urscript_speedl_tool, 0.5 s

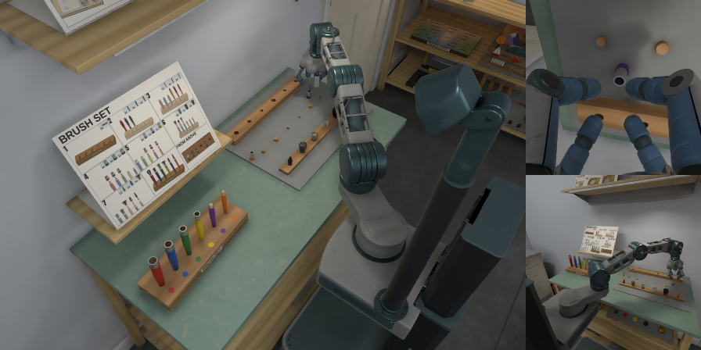R 189 1085 1435, -5 97 25, -98 0 -20, 42, tips 0 -31 157, 31 0 157, 0 30 158, -31 0 157. Base. Camera 1184, 0 76 65, 100 0 0

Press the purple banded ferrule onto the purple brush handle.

speedl(in_tool([-0.001, -0.002, 0.009, 0.00, 0.00, 0.00]), a=5)
rq_move(188)
set_thumb([0.000, 0.000, 0.000])
set_index([0.000, 0.000, 0.000])
set_middle([0.000, 0.000, 0.000])
set_ring([0.000, 0.000, 0.000])
set_base([0.000, 0.000, 0.000])
